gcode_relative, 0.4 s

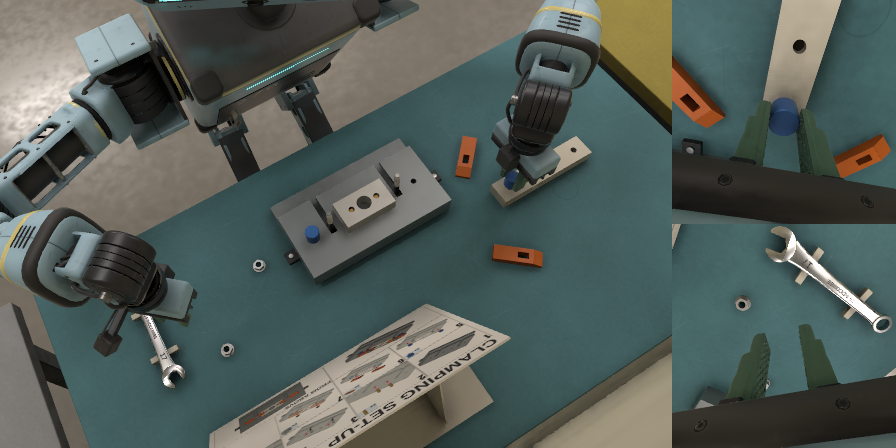R 461 -367 131, 0 0 -100, -67 -74 0, 28. L 518 259 58, 0 0 -100, 100 0 0, 25. Base. Camera 850 -239 1002, -40 17 -90, 51 86 -6

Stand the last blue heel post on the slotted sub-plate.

T2 G91 G1 X-41.2 Y-59.2 Z40.5 A0.0 B0.0 C0.0 S21.0
